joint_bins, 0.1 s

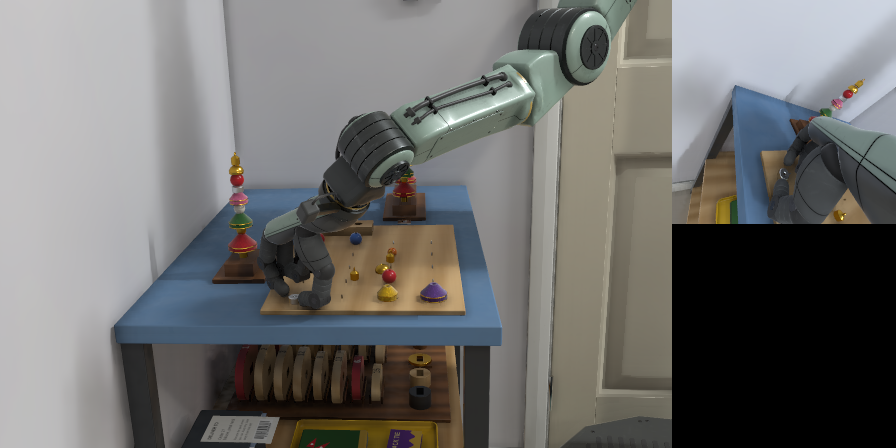R joints -51 40 41 -42 -77 90, 599 430 769, 6 -3 -100, 86 -51 7, 13, tips 22 34 129, 23 78 131, 8 53 89, -13 49 79. Torso joints 655. Base. Camera 276 1308 1155, 27 -92 -29, -96 -27 -4

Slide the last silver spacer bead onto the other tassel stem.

128 127 129 128 127 128 28 128 128 128 128 128 128 128 128 128 128 128 128 128 128 128 128
